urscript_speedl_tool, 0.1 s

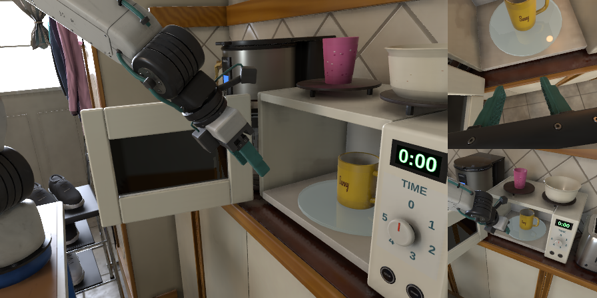R 38 207 551, 53 81 26, 43 0 -90, 56. Camera 342, -2 31 95, 100 5 0

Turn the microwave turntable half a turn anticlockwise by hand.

speedl(in_tool([0.093, -0.067, 0.197, 0.15, 0.18, -0.15]), a=5)
rq_move(195)
